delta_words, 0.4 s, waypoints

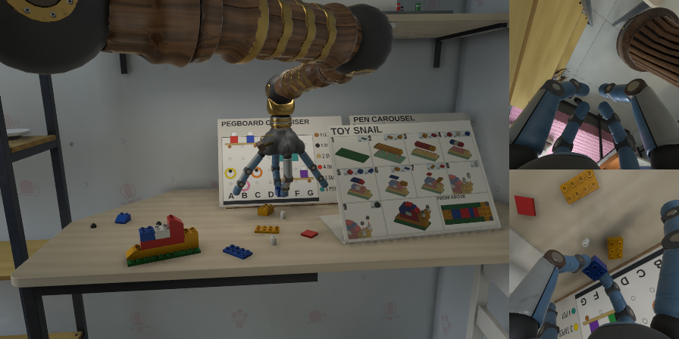R 72 296 1017, 1 100 1, -22 0 98, 25, tips 0 -21 178, 131 0 169, 0 23 178, -131 0 170. L -800 79 756, 0 100 0, 99 0 -17, 30, tips 0 25 178, 25 0 178, 0 -25 178, -25 0 178. Camera 374, 0 23 97, 100 2 0

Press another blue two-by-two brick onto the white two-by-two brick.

R left 68 up 36 near 57 ccw 2 close 14t500520488i486500507m499470481r507500503 L right 0 open 1i500500500m500500500r500500500
